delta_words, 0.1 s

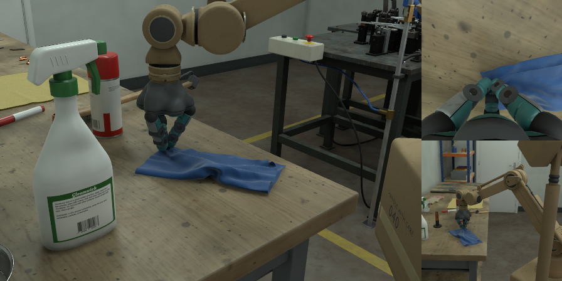R -82 342 811, 0 100 0, 50 0 -86, 0, tips 0 -10 119, 7 4 118, -11 6 121. Camera 1273, 1 39 92, 100 -2 0

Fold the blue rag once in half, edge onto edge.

R up 2 away 1 tipaway 0 open 1t500514490i484490484m516491487
